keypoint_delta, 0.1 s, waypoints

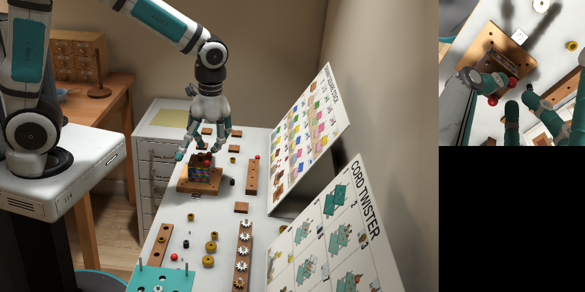R -11 551 979, 0 100 0, 94 0 -34, 25, tips 0 -20 147, 112 -36 130, 12 16 147, -12 17 146, -113 -37 129. Base. Camera 658, 1 49 87, 100 -3 0

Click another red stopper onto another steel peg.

R517484514505499498496500501t500501500i502499498m500499500r501499500l501501501 B501500500
